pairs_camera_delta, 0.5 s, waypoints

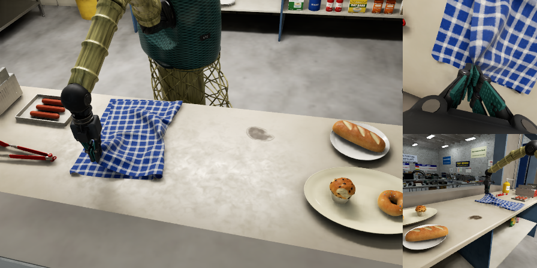R -357 66 1246, 6 75 66, 100 -3 -6, 3. Camera 940, -6 -75 -66

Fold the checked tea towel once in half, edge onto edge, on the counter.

position x=-64 y=-1 z=+19 rotation rx=+0.6 ry=+4.0 rz=+3.9 grip=+3
